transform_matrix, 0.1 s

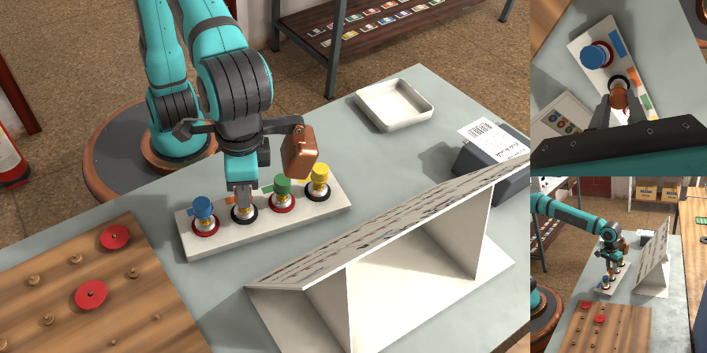R 579 -337 84, 0 0 -100, -62 78 0, 28. Camera 866 -694 664, -36 54 -76, 83 55 -1
matrix: -0.781 -0.624 0.003 0.579 -0.624 0.781 -0.003 -0.337 -0.001 -0.004 -1.000 0.084; gripper: 0.028

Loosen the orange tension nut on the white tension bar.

matrix: -0.206 -0.979 0.003 0.579 -0.979 0.206 0.001 -0.337 -0.002 -0.003 -1.000 0.085; gripper: 0.000
